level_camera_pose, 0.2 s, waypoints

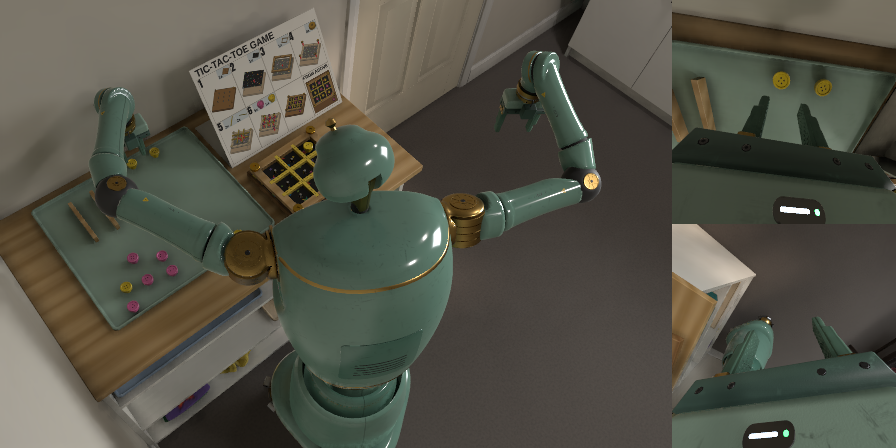R 538 1182 1056, 0 100 0, 100 0 6, 75. L -484 1305 1015, -3 100 4, 82 0 58, 40. Base. Camera 1386, 5 85 53, 100 -5 0
R634796514500600500600500506075 L379826504497600504582500558040 B500500500

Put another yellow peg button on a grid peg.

R635796514500600500600500506075 L375830506496600505579500561040
